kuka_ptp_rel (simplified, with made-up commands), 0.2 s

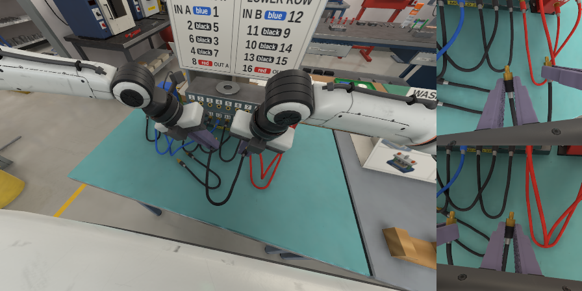R joints 84 24 -81 118 70 -92 101, 423 -22 997, 31 12 -94, -14 -98 -17, 15. L joints 112 51 -116 126 91 -44 71, 423 81 1007, 24 -47 -85, -11 -88 46, 15. Torso joints 405. Base. Head 10 52. Camera 144 13 1367, 61 11 -79, 17 -98 0

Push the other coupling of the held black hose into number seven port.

R: PTP_REL {A1 0.49, A2 -0.23, A3 0.96, A4 -4.29, A5 0.74, A6 1.15, A7 -4.60}
R: GRIP(0.0)
L: PTP_REL {A1 0.35, A2 -3.20, A3 1.22, A4 -5.44, A5 3.31, A6 -3.48, A7 -3.57}
L: GRIP(0.0)
